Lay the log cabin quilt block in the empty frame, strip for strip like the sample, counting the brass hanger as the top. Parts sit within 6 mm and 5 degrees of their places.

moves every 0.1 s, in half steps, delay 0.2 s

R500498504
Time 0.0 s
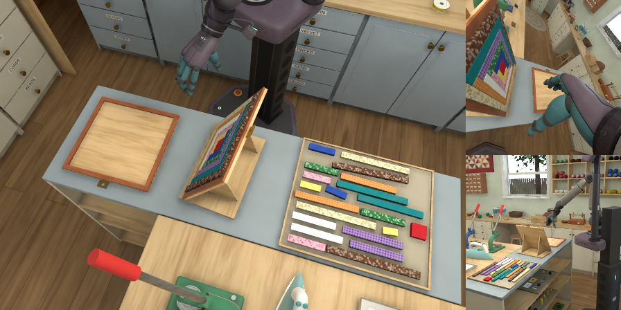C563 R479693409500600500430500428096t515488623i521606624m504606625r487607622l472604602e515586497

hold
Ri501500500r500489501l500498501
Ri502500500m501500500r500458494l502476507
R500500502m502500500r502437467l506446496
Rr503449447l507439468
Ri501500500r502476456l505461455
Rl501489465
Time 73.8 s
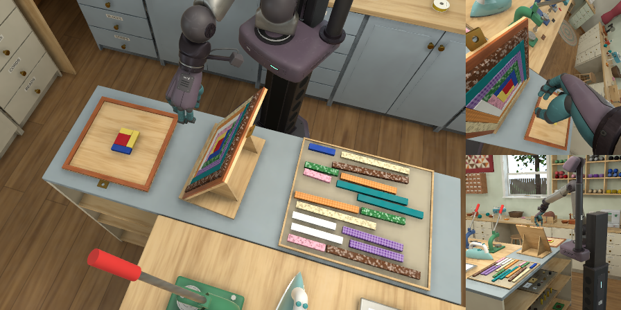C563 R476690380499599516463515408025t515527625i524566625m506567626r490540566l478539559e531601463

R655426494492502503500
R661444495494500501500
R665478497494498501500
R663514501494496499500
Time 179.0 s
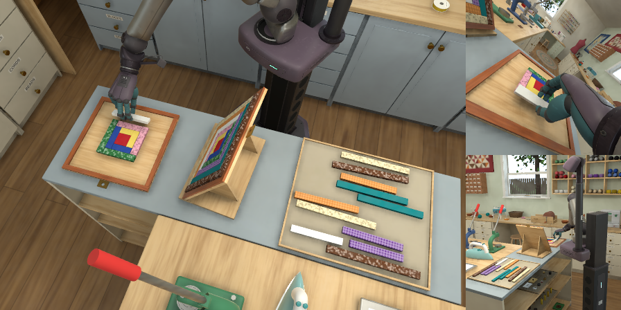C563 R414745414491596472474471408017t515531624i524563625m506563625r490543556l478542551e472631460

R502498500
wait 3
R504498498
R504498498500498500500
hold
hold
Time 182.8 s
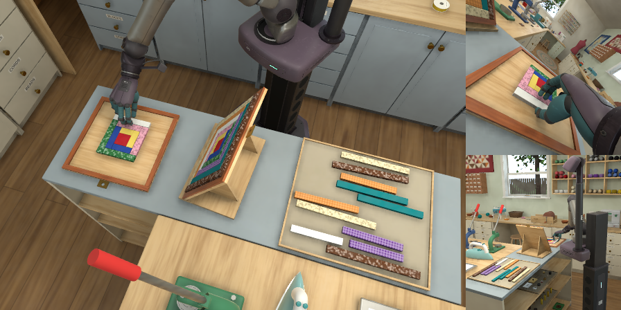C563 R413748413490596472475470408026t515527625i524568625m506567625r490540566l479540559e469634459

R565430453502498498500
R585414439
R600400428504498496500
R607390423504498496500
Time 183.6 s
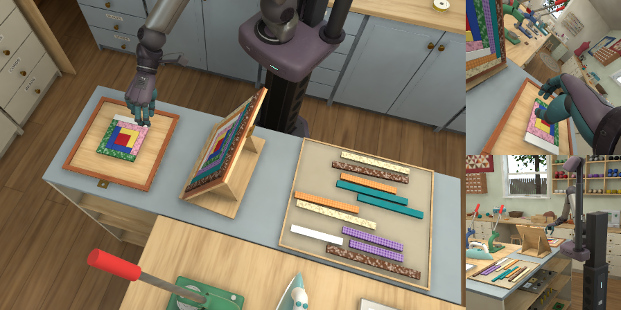C563 R438721395493597475476474406027t515526625i524568625m506568626r490540566l479539559e494613458

R611386417505494492500
R609388417507494495500
R611388417507496495500
R612390415507498495500
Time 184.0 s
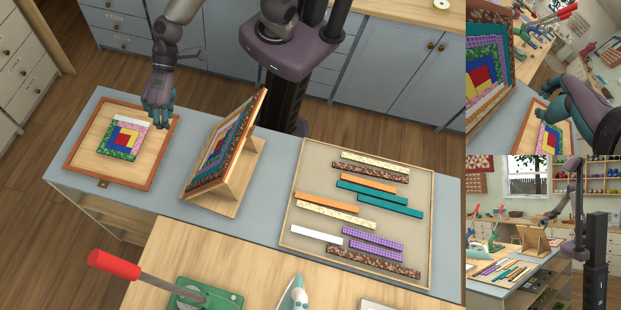C563 R456703381498598478477478405027t515526625i524568625m506568626r490540566l479539559e512605461

R614394414507498495500
R616400412509498495500
R622408408509500495500
R627424407508500497500
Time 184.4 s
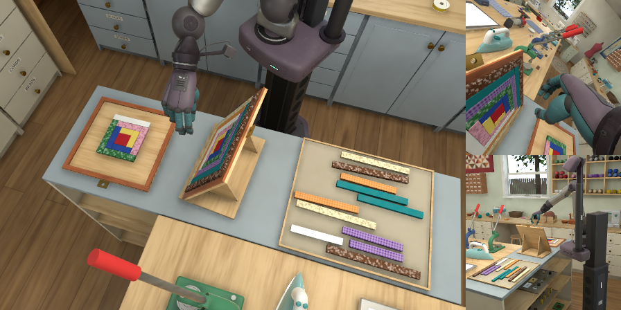C563 R475686367501598483479483404027t515526625i524568625m506568626r490540566l479539559e525601465

R633444404506502497500
R637478402506502499500e527510451
R637516406506502499500
R634554412508504501500
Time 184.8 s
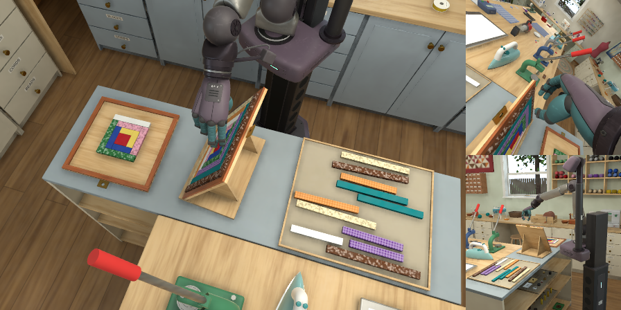C563 R495674351503599488479488403027t515526625i524568625m506568626r490540566l479539559e530601464

R627584423506504501500
R618606432506504501500
R611622441506504501500
R606630445506504503500
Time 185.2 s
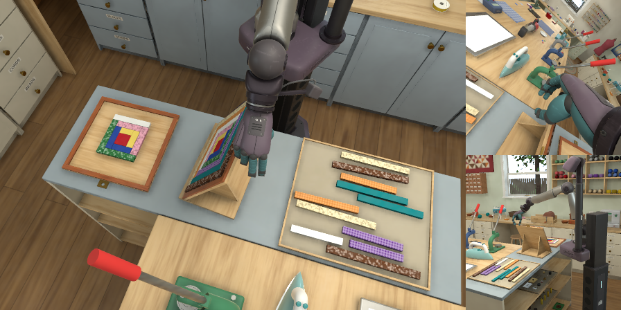C563 R517683336502600492477493403027t515526625i524568625m506568626r490540566l479539559e535604452

R604634449506504503500
R602636450504504502500
R599636454504504502500
R597636456504504502500
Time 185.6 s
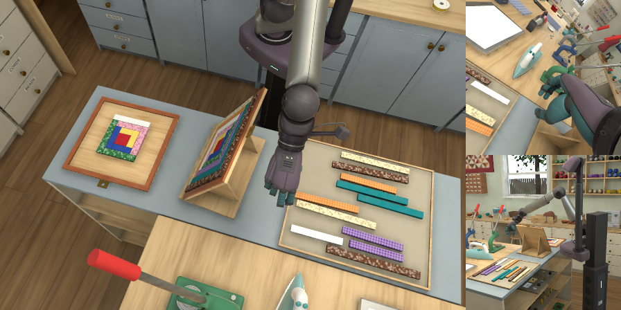C563 R535705327501600496475497403027t515526625i524568625m506568626r490540566l479539559e545611436

R595634458
R589624461504502500500
R578608466
R561586474
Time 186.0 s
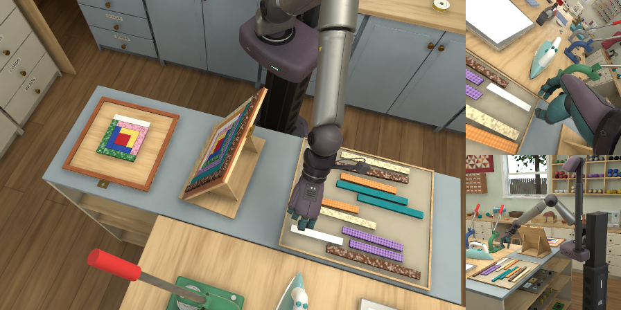C563 R551727319500600499473499404027t515526625i524568625m506568626r490540566l479539559e558625422

R546566481
R531544489
hold
R508508501
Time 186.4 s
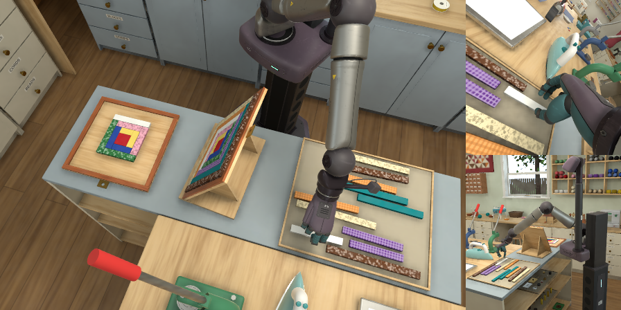C563 R561742314500600500473500404027t515526625i524568625m506568626r490540566l479539559e567637414

R502500502
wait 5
R497496506
hold
hold
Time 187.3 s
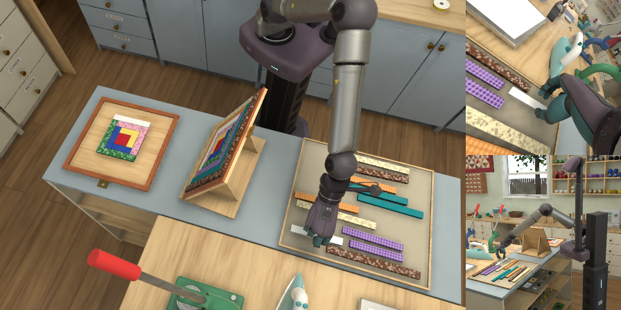C563 R562744313500600500473500404027t515526625i524568625m506568626r490540566l479539559e569640413

hold
hold
R500516500
R498530500
R498538500
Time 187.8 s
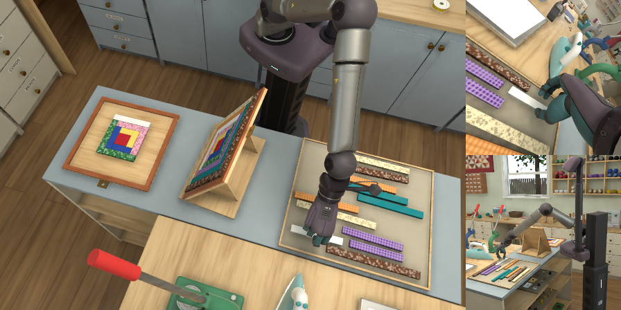C563 R562743314500600500473500404027t515526625i524568625m506568626r490540566l479539559e569640413

R498532500
R500522502
R500514502
hold
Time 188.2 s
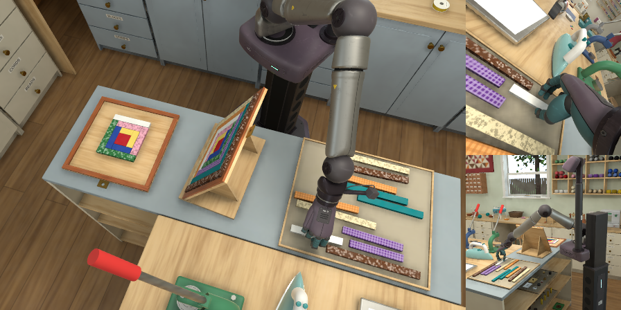C563 R562749313500600500473500404027t515526625i524568625m506568626r490540566l479539559e569643411

hold
hold
Rt500506500i500496500m500494500
hold
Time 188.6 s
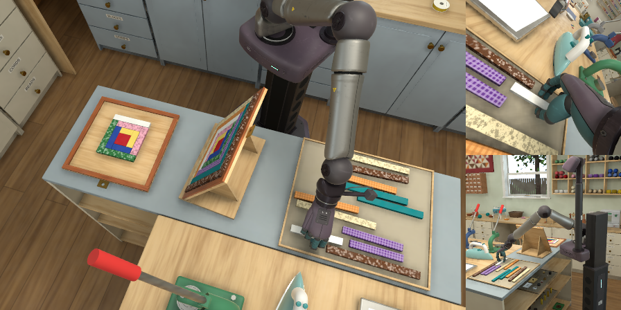C563 R562751313500600500473500404027t515526625i524568625m506568626r490540566l479539559e569644411

Rt500506500i500496501m500494500
Rt500501499i500496500m500499499
Ri500495500
Rt500503499i499498499m500498499
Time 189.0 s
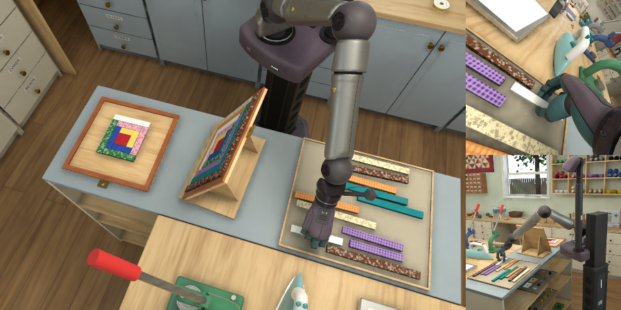C563 R562751313500600500473500404019t515530625i524565626m506564626r490540566l479539559e569644411

Rt501508498i499498499m500496499r500500499
Rt502513498i499497499m500494499r500500497l501501498
Rt502514497i499494499m499493498
Rr500500497l501500497
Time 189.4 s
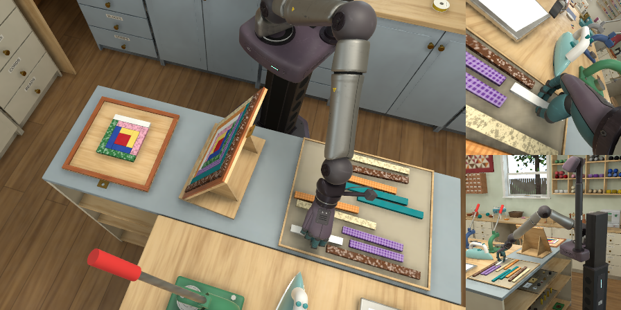C563 R562751313500600500473500404018t515530624i524563625m507563625r490540565l479539559e569644411

Rr500500497l500500498
R500494504i499494498m500493497r500500497l500500498
R500486504t501512496r500500497l500500498
R500472504
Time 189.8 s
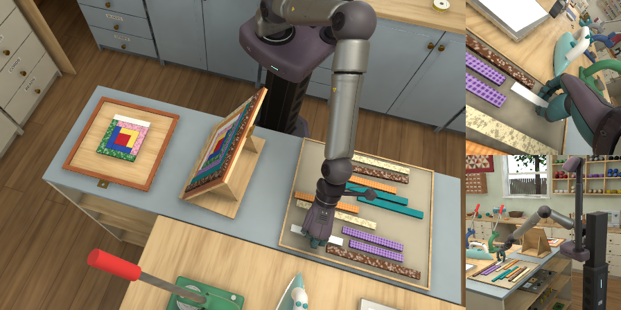C563 R562751313500600500473500404017t515531625i524563626m506563626r490540562l479540556e569644411

R502454502r500501497l500501498
R502442502
R500436502l500501498
R500446504r499501498l500501498
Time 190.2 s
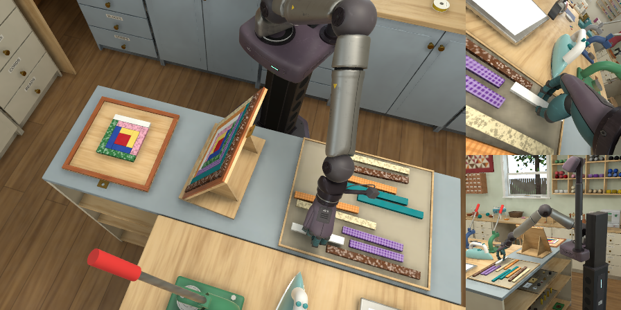C563 R562746313500600500473500404017t515530624i524563626m506562625r490540558l479540554e569642412

hold
R500484504
Rt500512497r500502499
hold
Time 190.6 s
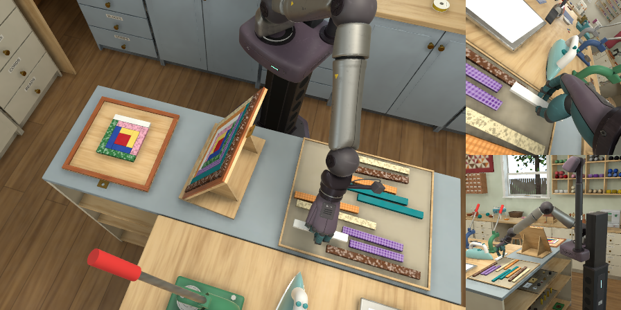C563 R562738313500600500473500404017t515530624i524563625m506562625r490541556l478541551e568637415

hold
R489478509500498500500
R478454516502494500500
R461420526502488500500
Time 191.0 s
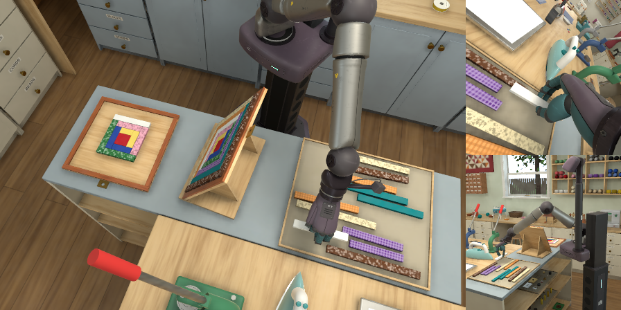C563 R562738313500600500473500404017t514530624i523563625m506562625r490543556l478542551e567637415

R450396533504480498500
R435374541504472496500
R427360545504464496500
R420352550506460497500e374422569
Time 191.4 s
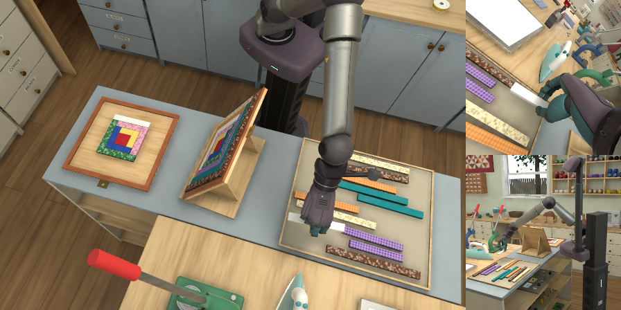C563 R555726317501600501480501402017t514530624i523563625m506562625r490543556l478542551e560629419

R416350553506456497500e384436572
R414350555509452495500
R409354557509448495500
R403360560509446495500
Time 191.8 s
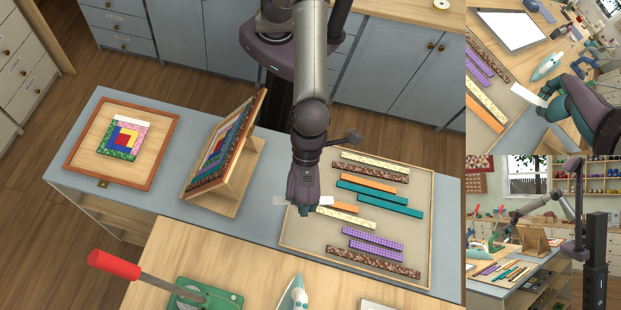C563 R542703325501600505502505400017t514530624i523563625m506562625r490543556l478542551e540615430

R397368563508446497500
R388380569510446497500
R380396574510446499500
R367424580510446501500
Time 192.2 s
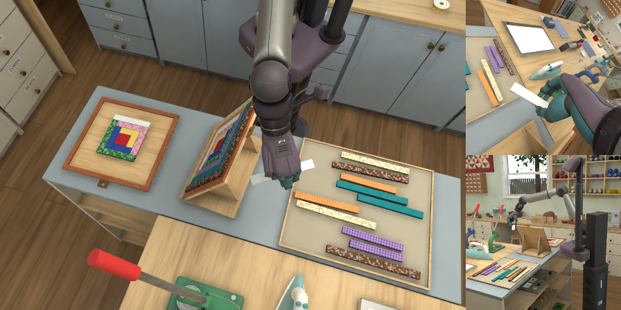C563 R526680335501599510531509405017t514530624i523563625m506562625r490543556l478542551e525610440

R358456585510446501500
R356498587510448503500
R358536585510450503500
R365568582508454505500
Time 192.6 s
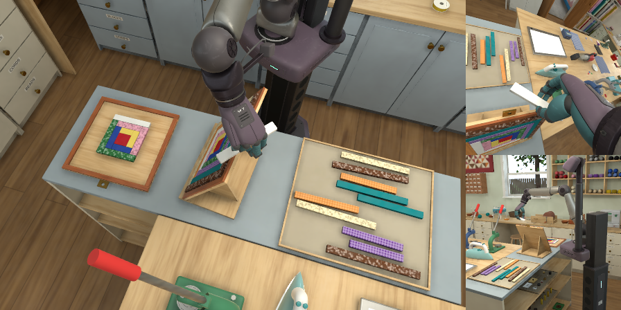C563 R505669347496599515558514420017t514530624i523563625m506562625r490543556l478541551e516610444

R373592577505456507500
R382606574503458508500e449526493
R388616571503462510500
R392622567503464510500
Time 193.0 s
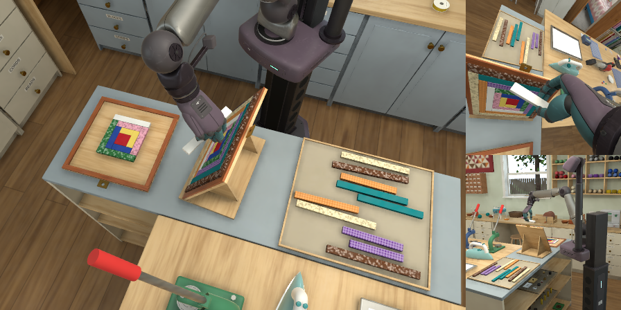C563 R482680360489598516576519438017t514530624i523563625m506562625r490543556l478542551e505613444

R395626565501468510500
R399628564499470508500i500496499m499493497
R401630564497472508500
R401630564497476508500
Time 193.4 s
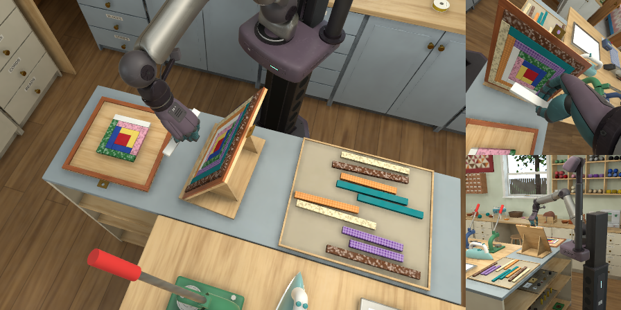C563 R464700370480597514586524455017t514530624i524563625m506562625r490543556l478542551e497618443

R401630564497478508500
R403628562497482508500
R407622559497484506500
R416608551500488504500
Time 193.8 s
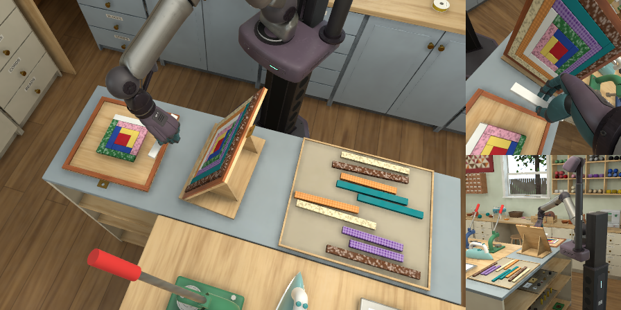C563 R447722380475596510590527467017t514530624i524563625m506562625r490543556l478542551e486626443

R427592545500490504500
R444570534
R461550528
R478530518500498502500
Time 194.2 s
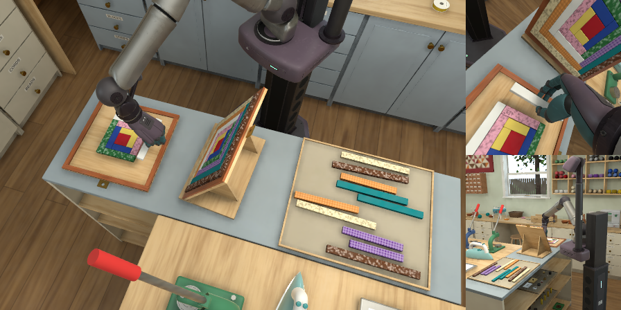C563 R433739388472596507592529473017t514530624i524563625m506562625r490543556l478541551e475636442

hold
hold
hold
hold
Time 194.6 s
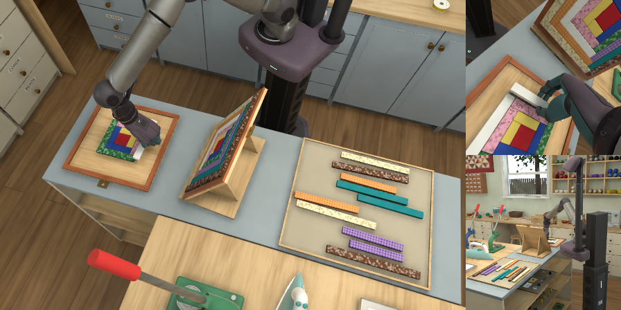C563 R429745391471595507592530474017t514530624i524563625m506562625r490543556l478542551e472641443

hold
R502498500
hold
R504498500
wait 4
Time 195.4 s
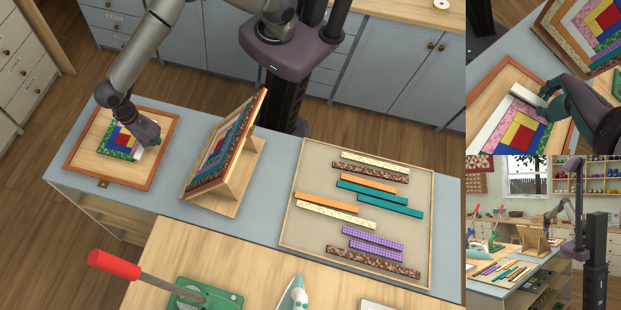C563 R430745391471595507592530474017t514530624i524563625m506562625r490543556l478542551e472641443

R500512500
R500524500
R500530500m500492497
R500526500
R498514502
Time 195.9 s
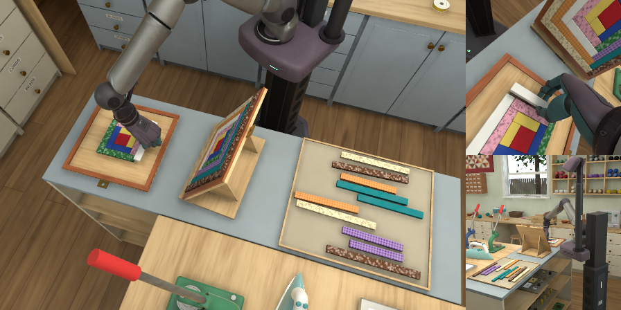C563 R430747390471595507592530474017t514530624i524563625m506562625r490543556l478542551e471641442

R496506504
R494500503
R494500503t500509498i499497499m500494497
Rt500503499i500499499m500498499
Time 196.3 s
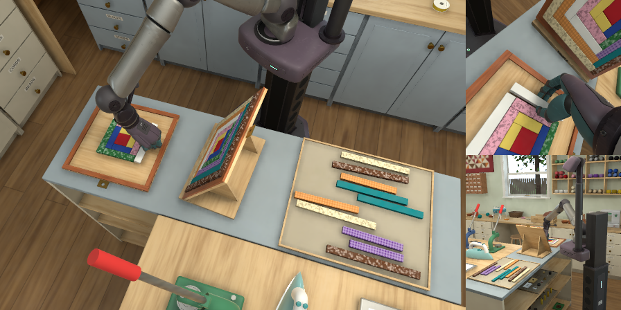C563 R429750390471595507592530474017t514530624i524563625m506562625r490543556l478542551e470644442

Rt500499500i500501500m500501500
Rt500497500i500503500m500503500
R502498502t500496500i500504500m500504500
hold
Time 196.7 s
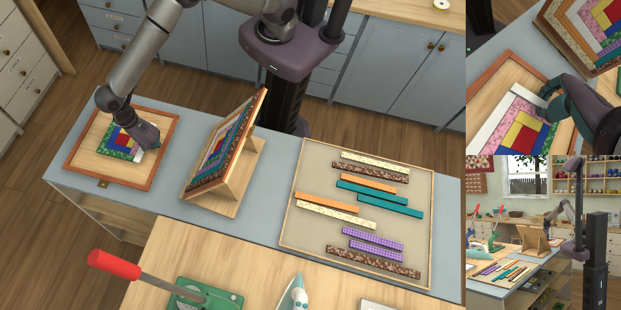C563 R428750390471595507592530474020t514529625i524564625m506563625r490543556l478542551e470644442

Rt500499500m500502500r500498502l500499501
Rt501500500r500499504l501497503
Rr500498507l501498505
Rr500499506l500499503
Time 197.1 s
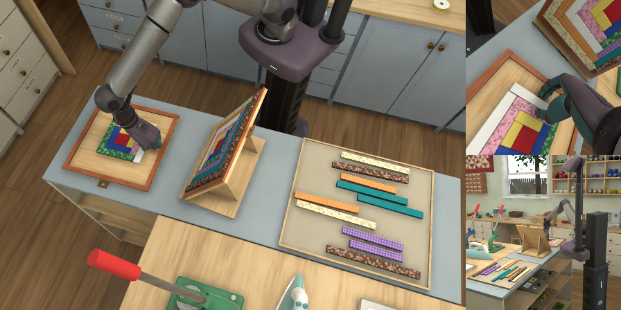C563 R428750390471595507592530474026t514526625i524567625m506567625r490542557l478541552e470644442

Rr500500504l500500502
Rr500500502l500500502
Rr500500502
hold
Rt500501500r500500502l501500502
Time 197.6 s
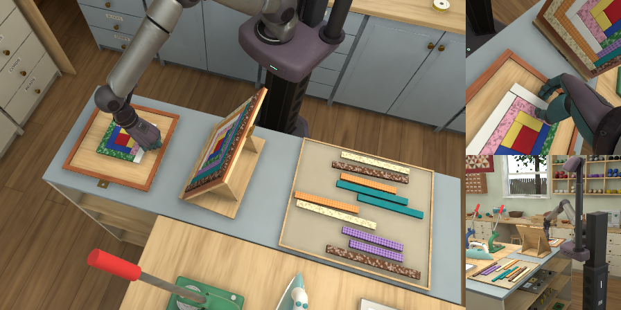C563 R428750390471595507592530474026t515526625i524567625m506567625r490541564l478539557e470644442

R502492502
R502482502
R508466499500502498500t500503499m500499500l500500501
R521454492500504498500t501507498i499497499m500497499r500500499l500500499e521472496
R538436480498508498500t500502500i499500500m500499500r500499500l500500501
